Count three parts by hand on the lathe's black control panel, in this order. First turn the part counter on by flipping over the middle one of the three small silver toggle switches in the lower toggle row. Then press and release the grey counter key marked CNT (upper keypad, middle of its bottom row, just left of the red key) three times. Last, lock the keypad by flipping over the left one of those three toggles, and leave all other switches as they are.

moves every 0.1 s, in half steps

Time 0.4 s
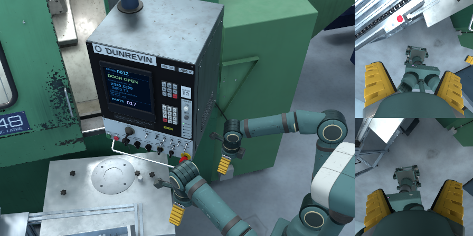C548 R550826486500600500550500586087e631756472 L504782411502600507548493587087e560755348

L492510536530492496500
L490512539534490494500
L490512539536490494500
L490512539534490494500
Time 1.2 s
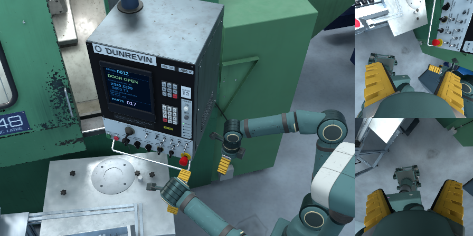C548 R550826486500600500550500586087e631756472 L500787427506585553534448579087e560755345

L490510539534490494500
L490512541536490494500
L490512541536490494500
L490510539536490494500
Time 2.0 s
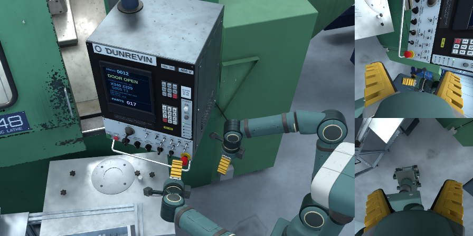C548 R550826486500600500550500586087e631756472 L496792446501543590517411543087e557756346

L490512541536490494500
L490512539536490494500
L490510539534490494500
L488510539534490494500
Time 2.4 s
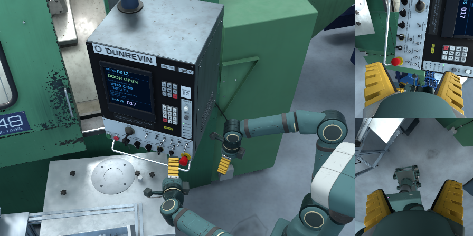C548 R550826486500600500550500586087e631756472 L494794455496519598510402519087e552757349

L490510539536490494500
L488510539536490494500
L488510539536490494500
L490508533532490494500
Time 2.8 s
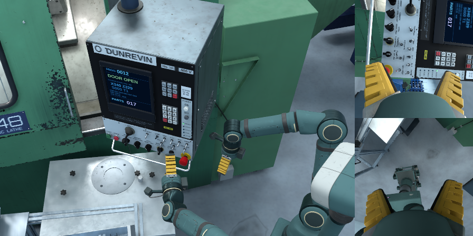C548 R550826486500600500550500586087e631756472 L491797464489493599504400493087e544760356

L493506526524492495500
L495504518516494497500
L497502510510496499500
hold
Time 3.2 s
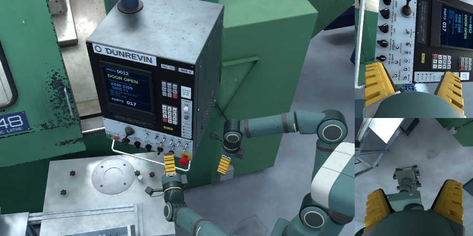C548 R550826486500600500550500586087e631756472 L490797467485483597503401483087e540763360

hold
L502500506
L504500534
L508500565
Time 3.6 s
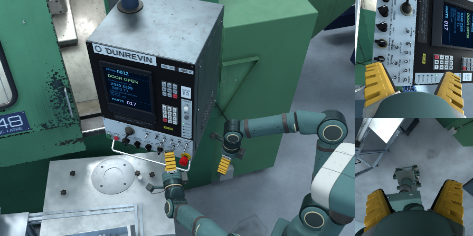C548 R550826486500600500550500586087e631756472 L491797472485483597503402483087e539763362

L508502573
L508500565
L507496547
L506494530
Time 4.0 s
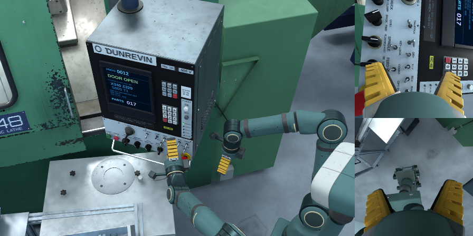C548 R550826486500600500550500586087e631756472 L493797484485483597503402483087e536766371

L505488516
L502480508
L500476500
L500474500
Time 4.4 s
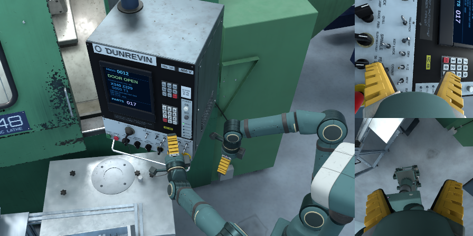C548 R550826486500600500550500586087e631756472 L493793486485483597503402483087e537765371

L500484502
L498494496
L494496472
L489492449
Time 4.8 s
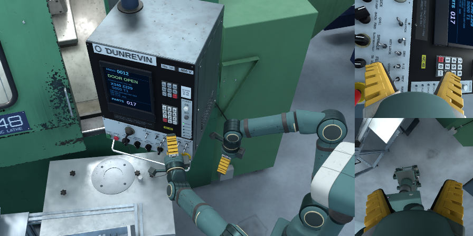C548 R550826486500600500550500586087e631756472 L492791484485483597503402483087e538764369

L489466453504498500500
L490434473506498500500
L491416485506496502500
L493406488508494502500
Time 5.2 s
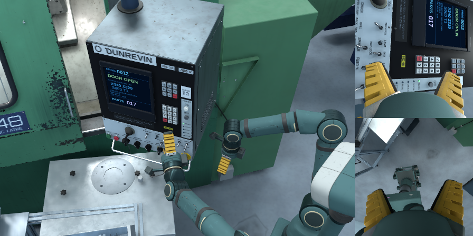C548 R550826486500600500550500586087e631756472 L490779476483479596504402479087e542761363

L495402490508496502500
L496402496508496502500
L496404502508494502500
L498402506510494501500
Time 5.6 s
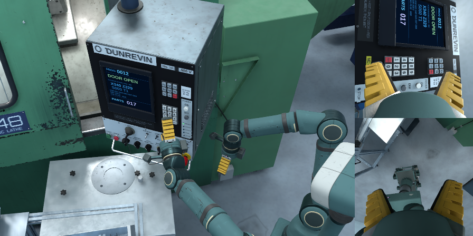C548 R550826486500600500550500586087e631756472 L489755476480472594507404473087e546759360

L500402508510496501500
L501404512508496502500
L501406516508494502500
L505408520508494500500
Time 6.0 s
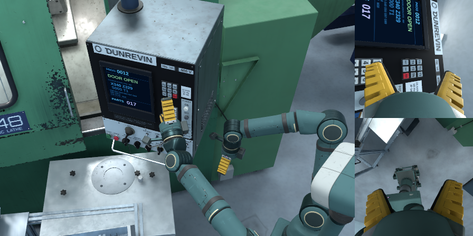C548 R550826486500600500550500586087e631756472 L489733479477466591509406467087e547759363

L505422520508496500500
L505440516506496502500
L501464510
L502480506502500500500
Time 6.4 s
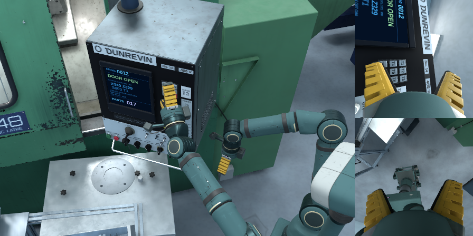C548 R550826486500600500550500586087e631756472 L490722482475463590510407465087e546759368

L500492502502500500500
hold
hold
hold
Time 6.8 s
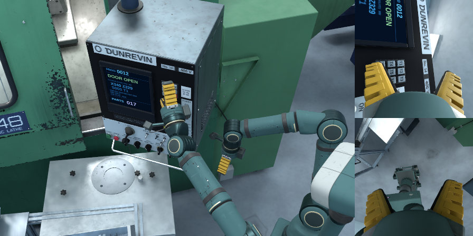C548 R550826486500600500550500586087e631756472 L490721482475463589510407464087e546760369

L505500518
L508500533
L506502526
hold
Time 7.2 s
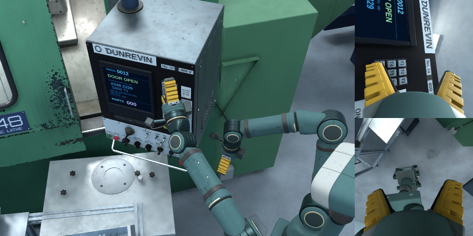C548 R550826486500600500550500586087e631756472 L491721486475463589510407464087e545760372

L498502496
L495500486
L495500484
L496500492
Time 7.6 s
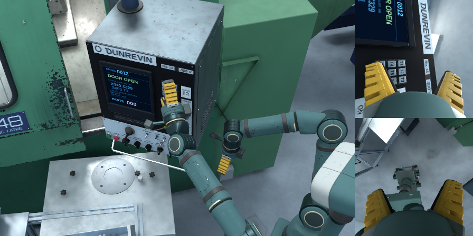C548 R550826486500600500550500586087e631756472 L490722483475463589510407464087e546760370

L501500510
L507500522
L507500518
hold
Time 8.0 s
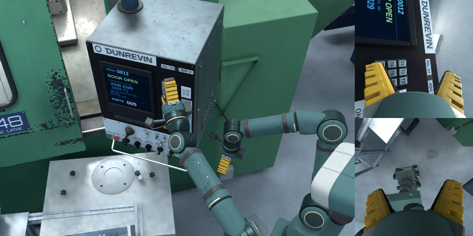C548 R550826486500600500550500586087e631756472 L491722486475463589510407464087e545760372

L498500496
L495500484
L495500484
hold
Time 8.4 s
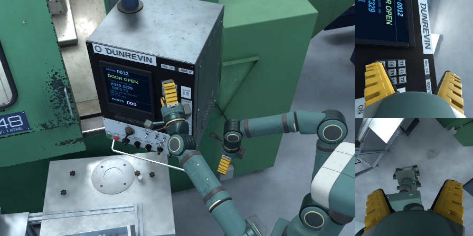C548 R550826486500600500550500586087e631756472 L490722483475463589510407464087e546760370

L503500510
L507500524
L507500520
L502500506
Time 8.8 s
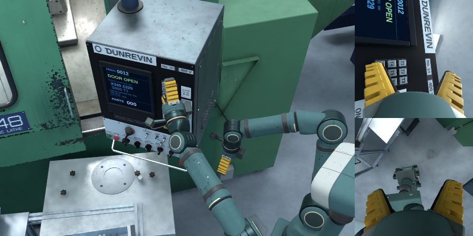C548 R550826486500600500550500586087e631756472 L491722486475463589510407464087e545760372

L497500490
L490504473
L482530463498502500500
L478560463496502498500
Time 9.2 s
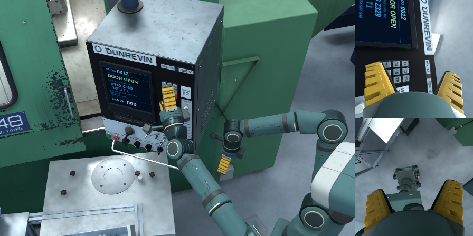C548 R550826486500600500550500586087e631756472 L489724481476463590510407465087e546759368

L475584475494504498500
L479600485492506498500
L482606493492506498500
L482610497492504500500
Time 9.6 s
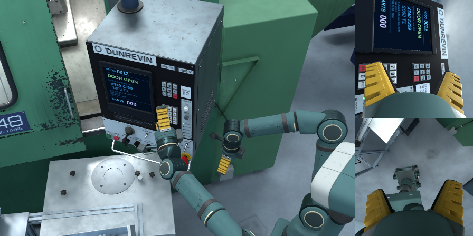C548 R550826486500600500550500586087e631756472 L484748477478469592507405470087e545760363

L484608503490504499500
L486610507490506497500
L485606509492506498500
L487606513492504498500
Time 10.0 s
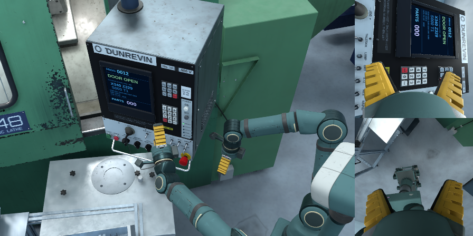C548 R550826486500600500550500586087e631756472 L481771478481475595505403476087e540763365

L489606515492504500500
L493602520492506500500
L495588524492506498500
L497572524494504498500
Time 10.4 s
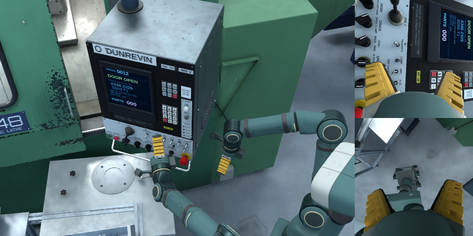C548 R550826486500600500550500586087e631756472 L480792483485481597503402481087e533768371

L499546518496502500500
L501524512
L502508506498500500500
hold
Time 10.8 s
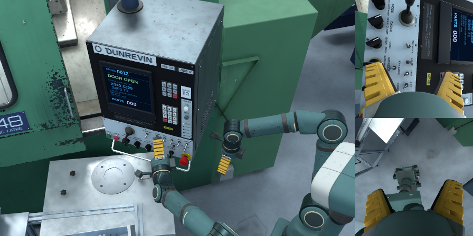C548 R550826486500600500550500586087e631756472 L480797485485482597503402483087e530770374

hold
L503500512
L505500524
L505500524
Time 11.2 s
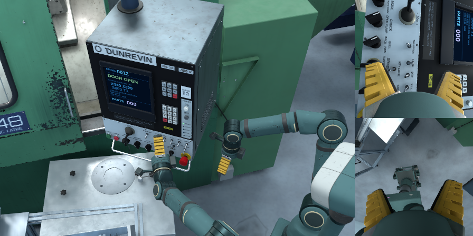C548 R550826486500600500550500586087e631756472 L480797488485483597503401483087e530771376

L505496518
L501486510
L502480506
L500476502
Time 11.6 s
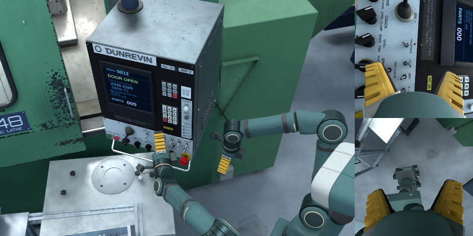C548 R550826486500600500550500586087e631756472 L481795490485483597502401483087e530771377

L500474502
L500482500
L498494494
L494496472
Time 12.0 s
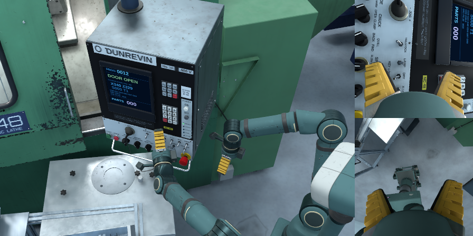C548 R550826486500600500550500586087e631756472 L481792490485483597502401483087e531770376

L489496443
L497498422500492500500
L507496412500486500500
L513494409500484500500
